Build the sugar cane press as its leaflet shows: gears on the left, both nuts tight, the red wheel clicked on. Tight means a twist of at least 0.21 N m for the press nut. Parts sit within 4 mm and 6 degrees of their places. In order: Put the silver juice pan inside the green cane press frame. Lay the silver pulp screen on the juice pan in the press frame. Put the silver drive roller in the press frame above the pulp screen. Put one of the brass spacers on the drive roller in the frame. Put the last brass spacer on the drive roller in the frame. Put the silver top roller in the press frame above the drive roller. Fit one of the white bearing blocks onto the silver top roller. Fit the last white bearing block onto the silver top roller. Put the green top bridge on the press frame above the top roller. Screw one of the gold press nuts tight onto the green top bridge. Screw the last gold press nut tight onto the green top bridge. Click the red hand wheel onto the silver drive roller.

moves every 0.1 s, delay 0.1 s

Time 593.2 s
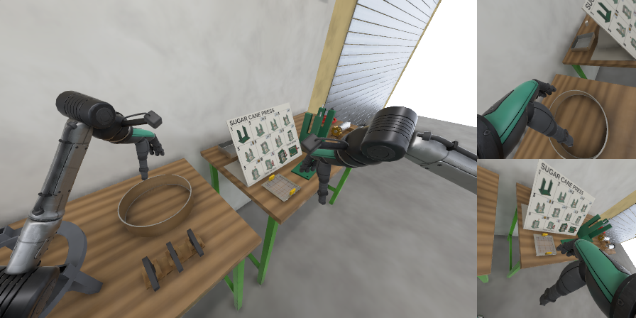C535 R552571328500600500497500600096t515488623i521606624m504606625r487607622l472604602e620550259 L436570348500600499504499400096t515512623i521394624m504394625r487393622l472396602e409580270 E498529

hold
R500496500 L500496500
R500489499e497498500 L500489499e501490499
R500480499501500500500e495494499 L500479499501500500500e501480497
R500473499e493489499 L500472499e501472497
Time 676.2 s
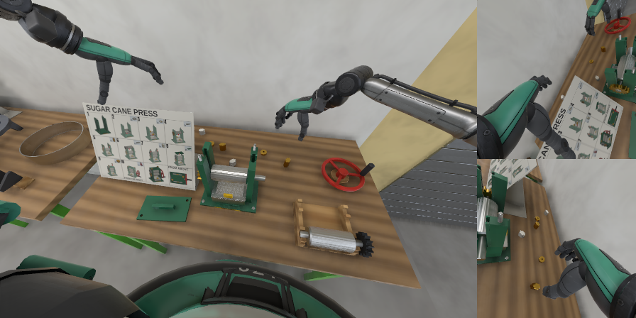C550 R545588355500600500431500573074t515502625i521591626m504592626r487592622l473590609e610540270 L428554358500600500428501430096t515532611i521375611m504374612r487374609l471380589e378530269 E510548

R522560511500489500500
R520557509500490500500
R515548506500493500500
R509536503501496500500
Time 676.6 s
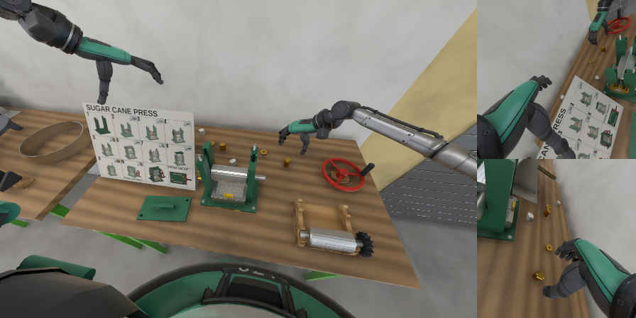C550 R554612360500600499422500562074t515502625i521591626m504592626r487592622l473590609e606550271 L428553358500600500428500430096t515532611i521375611m504374612r487374609l471380589e378530269 E510548

R503519501501498500500
R501506500
hold
hold
R500500500t500499500r500499500l499500500
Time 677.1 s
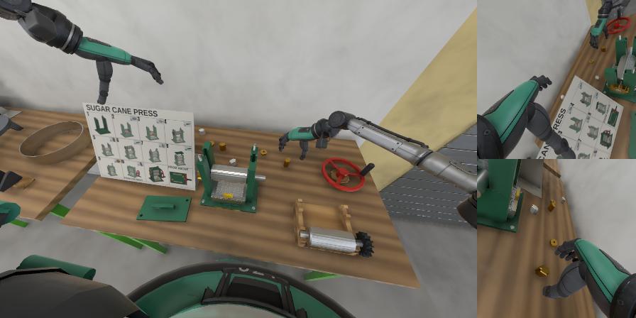C550 R555619360500600500420500560074t515502625i521591626m504592626r487592622l473590609e604555271 L428553358500600500428501430096t515532611i521375611m504374612r487374609l471380589e378530269 E510548

R500504500500502500500t500505500i500494500m500494500r500494500l499494500
R499509499500504500500t500511500i500489500m500489500r500488500l499489500
R499513499500504500500i500489500m500488500r500488500
R499514499500504500500t500510500i500489500m500489500r500489500l500497500
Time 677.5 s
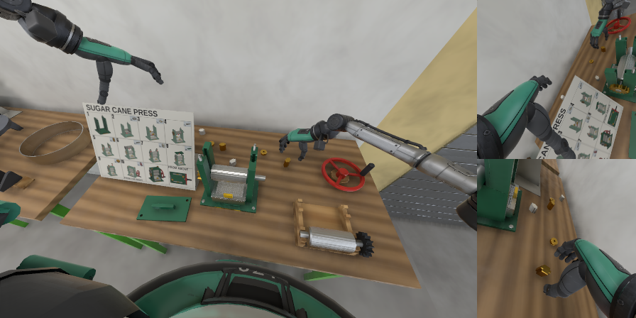C550 R555621360500600500422500563060t515509625i521584626m504584626r487584622l473581609e604555271 L428553358500600500428500430096t515532611i521375611m504374612r487374609l471380589e378530269 E510548

R500515500t500503500i500495500m500494500r500495500l500498500
R500515499t500503500i500496500m500496500r500497500
R500512500t500503500e497502502
R500510500t500499500
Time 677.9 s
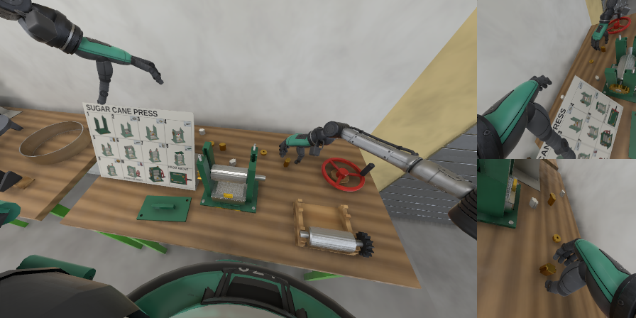C550 R555627360500600500424500565046t515515625i521576626m504576626r487577622l472578609e603558271 L428553358500600500428500430096t515532611i521375611m504374612r487374609l471380589e378530269 E510548

R500507500t500504499i500497499m500498499
R500505499t500502500i500499500m500500499
R500502500i500501500
Ri500501500m500501500
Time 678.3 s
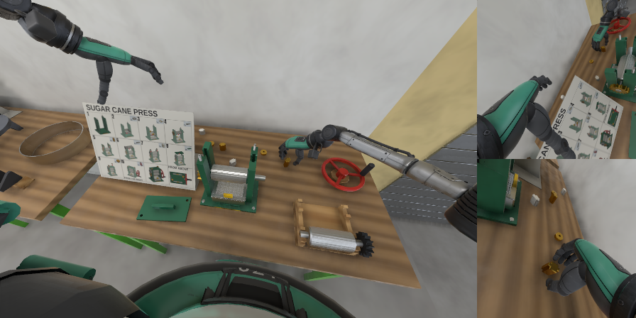C550 R555630360500600500424500565042t515518624i521574625m504575625r487576622l472578609e602558271 L428553358500600500428500430096t515532611i521375611m504374612r487374609l471380589e378530269 E510548

R500500500i500501500
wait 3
Rt507507500i500493500
Rt506513501i501494501
Rt505513501i501488498
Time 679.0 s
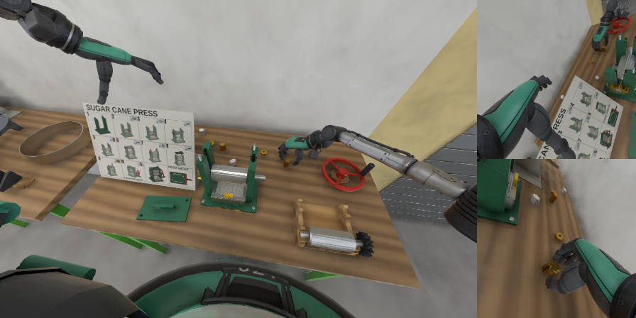C550 R555630360500600500424500565038t518521625i521572625m504575625r487576622l472578609e602558271 L428553358500600500428500430096t515532611i521375611m504374612r487374609l471380589e378530269 E510548

Rt502514500i501488497
Rt501510499i500488497
Rt501508499i499488496
Rt501513497
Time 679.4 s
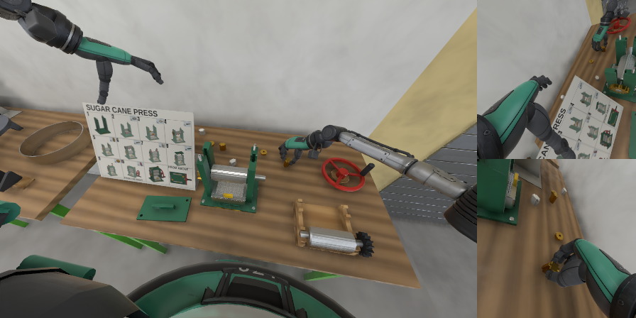C550 R555630360500600500424500565022t521533626i523563624m504575625r487576622l472578609e602558271 L428553358500600500428500430096t515532611i521375611m504374612r487374609l471380589e378530269 E510548

Rt501519495i499489496
Rt501522493
Rt501523493
Rt502522493
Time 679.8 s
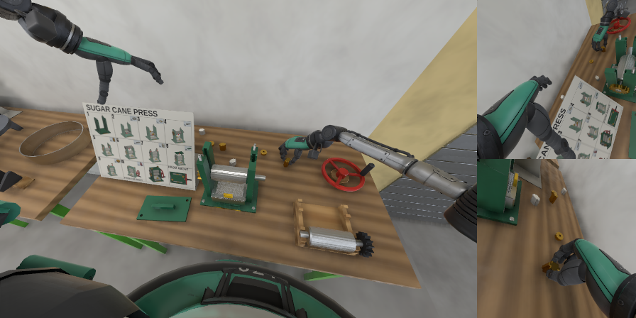C550 R555630360500600500424500565020t521535626i523564624m504575625r487576622l472578609e602558271 L428553358500600500428500430096t515532611i521375611m504374612r487374609l471380589e378530269 E510548

hold
hold
hold
hold
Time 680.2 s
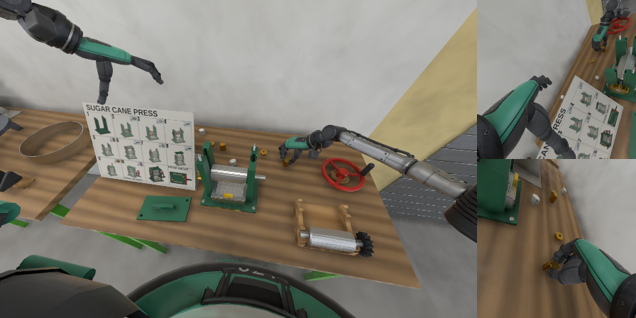C550 R555630360500600500424500565018t521537626i523565625m504575625r487576622l472578609e602558271 L428553358500600500428500430096t515532611i521375611m504374612r487374609l471380589e378530269 E510548

R499501500
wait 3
R500496500t501498499
R500490500t501495500
R500480500t500494500
R499469500t501502499
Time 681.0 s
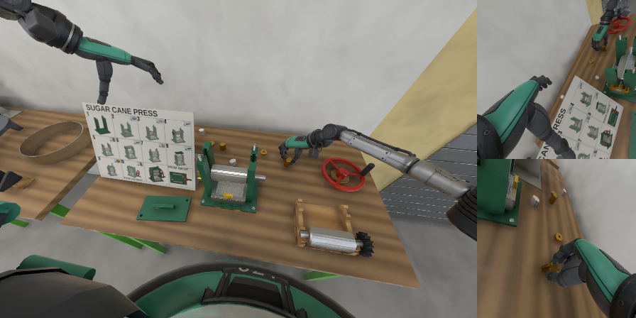C550 R555628360500600500424500565023t521529626i522559623m504575625r487576622l472578609e602558271 L428554358500600500428500430096t515532611i521375611m504374612r487374609l471380589e378530269 E510548

R496455497500498500500t502511498
R492446494500497500500t503517497i499493497
R490441493500496500500e511475499
R489440492500496500500t503515497e509474500
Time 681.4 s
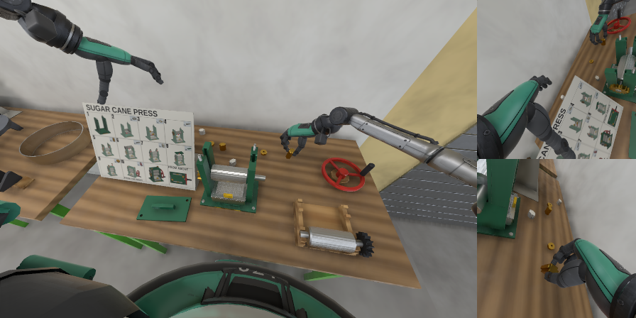C550 R553610358500600500422500563023t522529627i522558623m504575625r487576622l472578609e606552270 L428553358500600500428500430096t515532611i521375611m504374612r487374609l471380589e378530269 E510548

R489440492499496500500t503513497i499490496e506475501
R489441492499496500500t503512497e504478501
R489440493500496500500t501512497e502479503
R489442492500496500500t499512497e501479503
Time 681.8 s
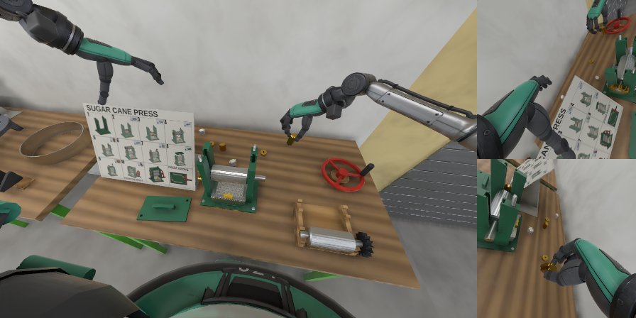C550 R548587355500600500419500558022t525530627i522559623m504575625r487576622l472578609e609542270 L428554358500600500428500430096t515532611i521375611m504374612r487374609l471380589e378530269 E510548

R488448491499496500500t498512497e499481504
R487458490499495501500e498484504
R483472487499494501500
R480483485500493500500
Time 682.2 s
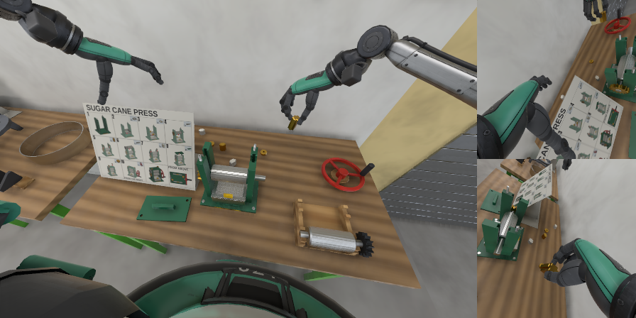C550 R544568351500600500415500553022t523530627i523558623m504575625r487576622l472578609e609535271 L428554358500600500428500430096t515532611i521375611m504374612r487374609l471380589e378530269 E510548

R478493483500492500500
R476497481500492500500
R469499475499489500500
R460499468499486500500
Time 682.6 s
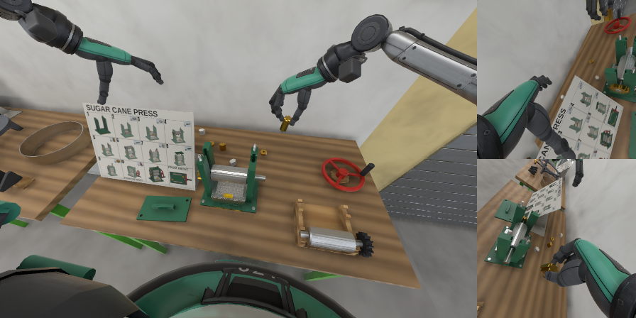C550 R534565344500600500410500543022t523530627i523559623m504575625r487576622l472578609e608534272 L428554358500600500428500430096t515532611i521375611m504374612r487374609l471380589e378530269 E510548

R456499465500484501500
R457500466500484501500e489501510
R466506473500487501500e490502509
R476514481500491500500
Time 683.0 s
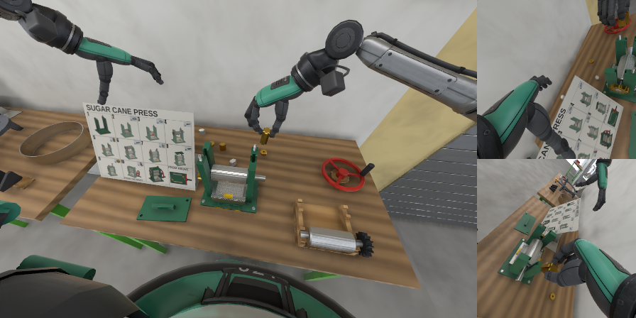C550 R517566331500600500403500522022t523530627i523559623m504575625r487576622l472578609e605535276 L428554358500600500428500430096t515532611i521375611m504374612r487374609l471380589e378530269 E510548

R487523489499495500500
R494524495
R499517498
hold
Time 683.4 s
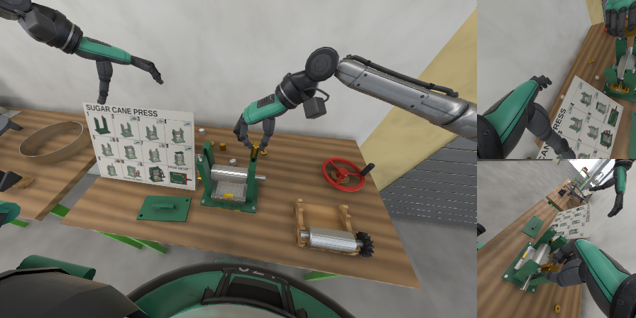C550 R512574327500600499401500516022t523530627i523559623m504575625r487576622l472578609e603538277 L428553358500600500428500430096t515532611i521375611m504374612r487374609l471380589e378530269 E510548

hold
hold
R499499499501500499500
R498500499503499496500
R497500498505498493500
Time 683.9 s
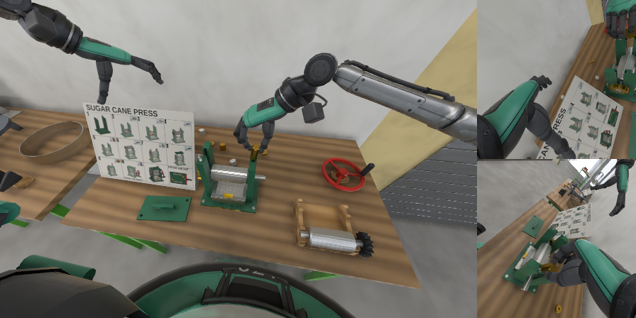C550 R512575327500600500401500516022t523530627i523559623m504575625r487576622l472578609e603539277 L428553358500600500428501430096t515532611i521375611m504374612r487374609l471380589e378530269 E510548

R496499498506498493500
R497500498504499494500
R498502498
R500504499
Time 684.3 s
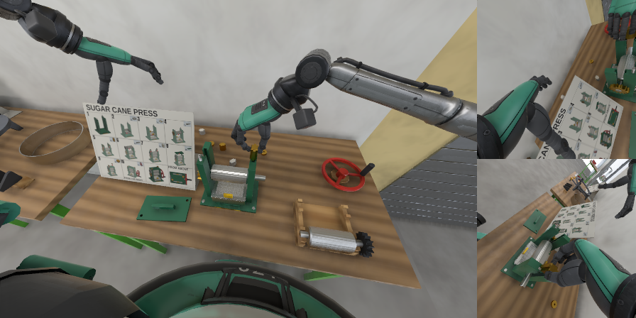C550 R511575327509599507401508514022t523530627i523559623m504575625r487576622l472578609e601536279 L428554358500600500428500430096t515532611i521375611m504374612r487374609l471380589e378530269 E510548

R500504500
R501504500
R500504500
R500504499
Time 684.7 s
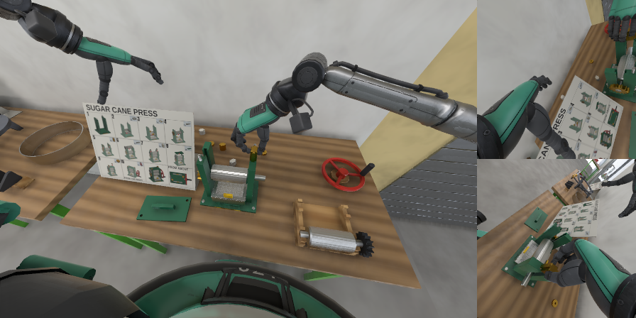C550 R511577326510599507401509515022t523530627i523559623m504575625r487576622l472578609e601537279 L428553358500600500428500430096t515532611i521375611m504374612r487374609l471380589e378530269 E510548

hold
hold
hold
R500509500
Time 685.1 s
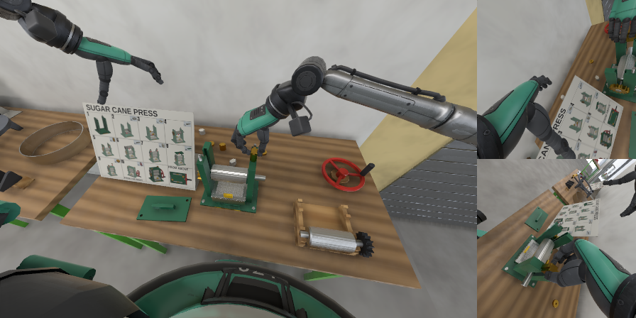C550 R511579326510599507401509515022t523530627i523559623m504575625r487576622l472578609e601537279 L428553358500600500428500430096t515532611i521375611m504374612r487374609l471380589e378530269 E510548

R500518499e500505499
R500525499e501508498
R500525499e500510498
R500527499e500511498
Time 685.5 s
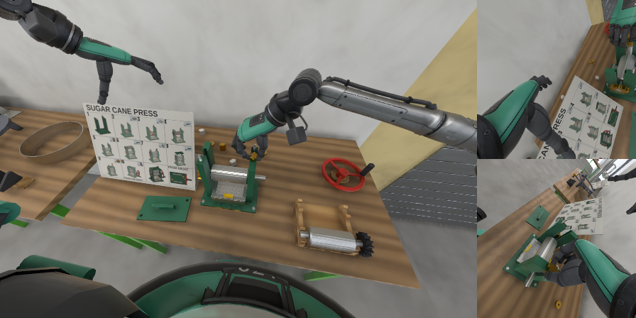C550 R511585326510599507401509515022t523530627i523559623m504575625r487576622l472578609e601539278 L428554358500600500428501430096t515532611i521375611m504374612r487374609l471380589e378530269 E510548

R500525499
R500523499
R500519499
R500514500
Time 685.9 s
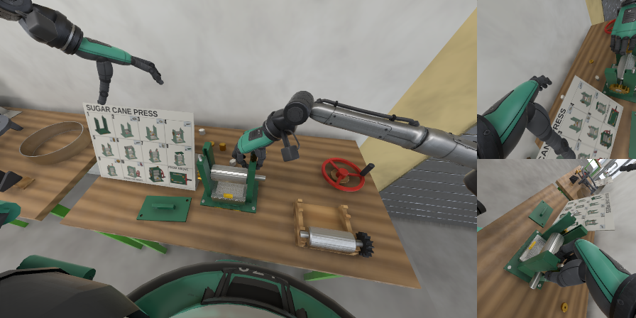C550 R511595326510599506402509515022t523530627i523559623m504575625r487576622l472578609e601544278 L428554358500600500428500430096t515532611i521375611m504374612r487374609l471380589e378530269 E510548

R500509499
hold
R500501499
hold
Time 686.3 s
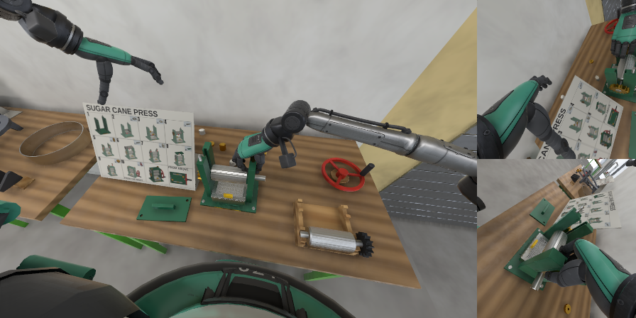C550 R511599326510599507402509515022t522530627i523559623m504575625r487576622l472578609e601546278 L428554358500600500428501430096t515532611i521375611m504374612r487374609l471380589e378530269 E510548

hold
R500502500t501506499i499495498
Rt500501500i500500501
R500501500t500499500i500501500m500501500r500501500l500501500
R501498500t500499500i500502500m500502500r500502500l500502500
R501485500t500498500i500502500m500503500r500503500l500503500
R501470500t500497500i500503500m500504500r500504500l500504500
